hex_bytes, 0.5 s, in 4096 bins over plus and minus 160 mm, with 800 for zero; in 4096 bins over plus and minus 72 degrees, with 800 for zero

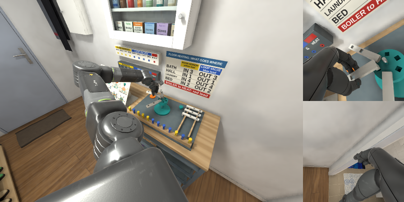R 573 28 -12, -1 100 0, 90 1 43, 96, tips 15 -12 123, 21 106 124, 4 106 125, -13 107 122, -28 104 102. L 24 482 654, 1 100 1, -46 2 -89, 15, tips 15 -32 124, 24 -61 125, 6 -62 125, -10 -42 56, -22 -41 51. Base. Head 65 40. Camera 637, 0 65 76, 100 0 0

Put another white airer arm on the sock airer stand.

8008008008008008000008008008008008008008008008008008008008008008007F580787880B7FB801FF9800800800800800800800800800800800800800800800800800800800800
